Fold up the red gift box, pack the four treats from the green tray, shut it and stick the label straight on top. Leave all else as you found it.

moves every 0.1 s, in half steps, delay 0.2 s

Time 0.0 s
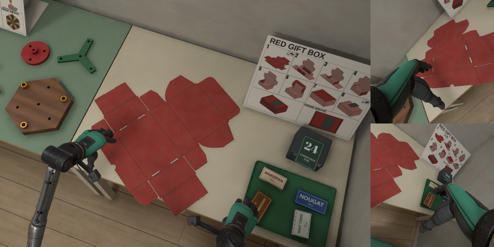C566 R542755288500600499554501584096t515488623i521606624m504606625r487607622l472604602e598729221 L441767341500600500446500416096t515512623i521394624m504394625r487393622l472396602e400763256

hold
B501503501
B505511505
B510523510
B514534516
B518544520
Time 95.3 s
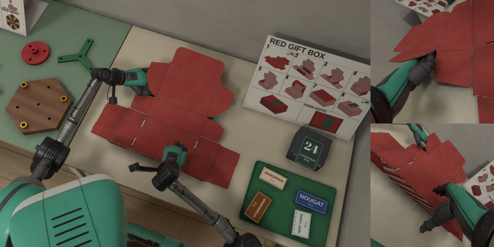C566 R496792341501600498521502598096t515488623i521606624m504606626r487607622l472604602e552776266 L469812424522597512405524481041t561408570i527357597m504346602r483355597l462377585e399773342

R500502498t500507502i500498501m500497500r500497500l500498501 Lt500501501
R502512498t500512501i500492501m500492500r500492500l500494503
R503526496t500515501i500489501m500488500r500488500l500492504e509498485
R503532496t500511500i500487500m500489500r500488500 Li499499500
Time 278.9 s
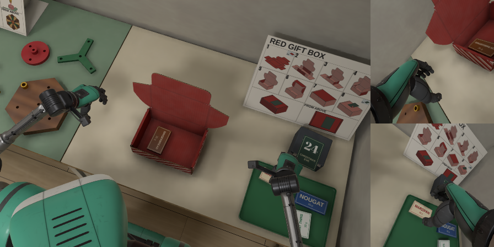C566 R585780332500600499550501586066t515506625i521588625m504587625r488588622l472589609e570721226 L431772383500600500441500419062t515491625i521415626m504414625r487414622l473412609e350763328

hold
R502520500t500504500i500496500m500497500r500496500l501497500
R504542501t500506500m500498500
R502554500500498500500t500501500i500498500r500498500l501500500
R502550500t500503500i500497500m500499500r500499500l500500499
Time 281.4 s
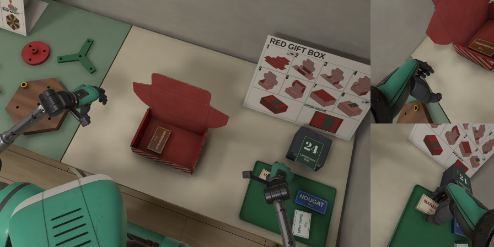C566 R585800330500600499549501587043t515516625i521573625m504574625r487573622l473572610e571728227 L431772383500600500441500419062t515491625i521415626m504414625r487414622l473412609e350763328

R498480498t501516497i500494499m500497499
R496454499t500514498r500497499
R492428501t500515497i500491498m500494499l500498500
R482420499i500490498e494468487
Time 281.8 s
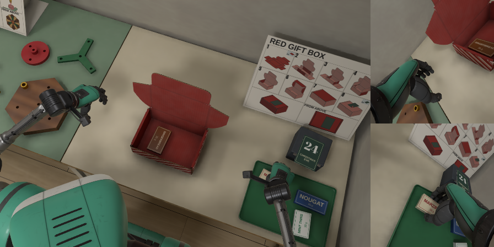C566 R585797330500600498550501587041t516518624i521574626m504574625r487573622l473571610e571725226 L431772383500600500441500419062t515491625i521415626m504414625r487414622l473412609e350763328

R476424500500494500500e494470491
R469434501500486500500r500498500
R467454502498478502500
R464468508500470502500
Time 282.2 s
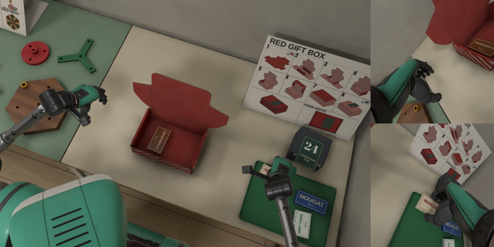C566 R580782330500600498546501589040t516517624i521573625m504573625r487572622l473569610e570718224 L431772383500600500441500419062t515491625i521415626m504414625r487414622l473412609e350763328

R462482510500464500500
R460490509500462500500
R460492509500460500500
R460492509500460502500
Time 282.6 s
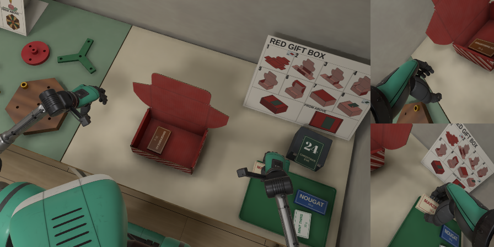C566 R573777332501600498524502597040t516517624i521573625m504573625r487572622l473569610e569717224 L431772383500600500441500419062t515491625i521415626m504414625r487414622l473412609e350763328

R459490511500460502500
R460492509500462500500
R460492509502460500500
R460492509500460500500
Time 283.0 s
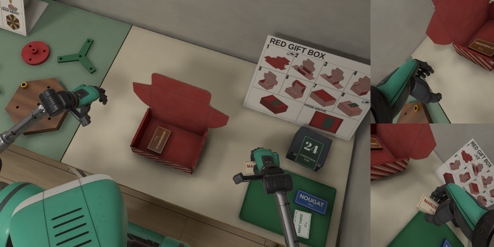C566 R564776334501600498496502600040t516517624i521573625m504573625r487572622l473569610e571722226 L431772383500600500441500419062t515491625i521415626m504414625r487414622l473412609e350763328

R459490511500460500500
R457490511500460500500
R458490509500460502500t499515498i499492499r501497499
R457492511500462502500
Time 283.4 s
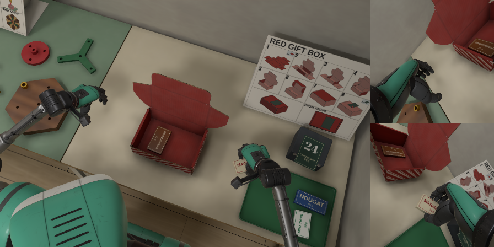C566 R556774336502600499468502595040t516517624i521573625m504573625r487572622l473569610e572732230 L431772383500600500441500419062t515491625i521415626m504414625r487414622l473412609e350763328

R453492516500462500500
R444494521500460500500
R432496527500460500500
R425500534500460500500
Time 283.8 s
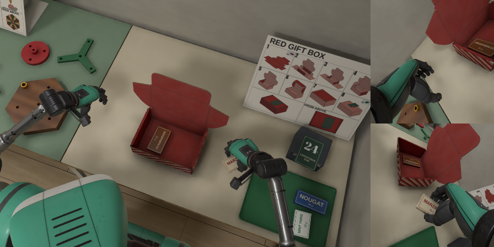C566 R546772339502600499443501582040t515517625i520572626m504572625r488572622l473569610e571745240 L431772383500600500441500419062t515491625i521415626m504414625r487414622l473412609e350763328

R420502537500460500500
R418502538500462500500
R416502538500462500500
R416504536500462500500
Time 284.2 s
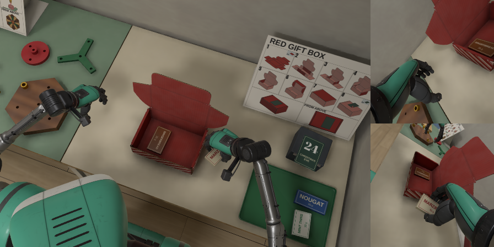C566 R530773346502600499422502563040t515517625i520572626m504572625r488572622l473569610e568755257 L431772383500600500441500419062t515491625i521415626m504414625r487414622l473412609e350763328

R417508534500466500500
R421516535500472500500
R430532528502482500500
R441548522502490500500
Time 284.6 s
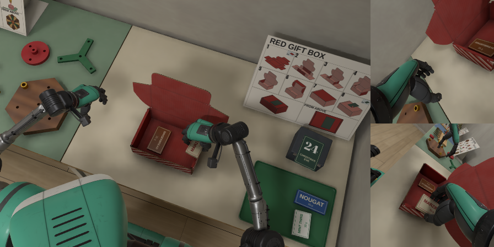C566 R513775353502600499409502542040t515517625i520572626m504572625r488572622l473569610e561759274 L431772383500600500441500419062t515491625i521415626m504414625r487414622l473412609e350763328

R461562513
R479572506e491520492
R492576501
R498570500
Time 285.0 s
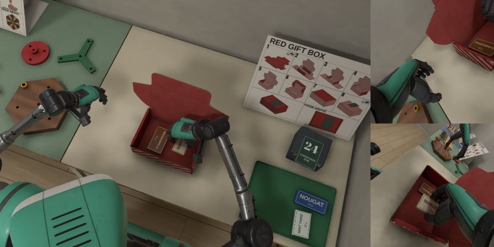C566 R504787357502600500407502538040t515517625i520572626m504572625r488572622l473569610e556764277 L431772383500600500441500419062t515491625i521415626m504414625r487414622l473412609e350763328

R500560500
R500548498
R500528498
hold
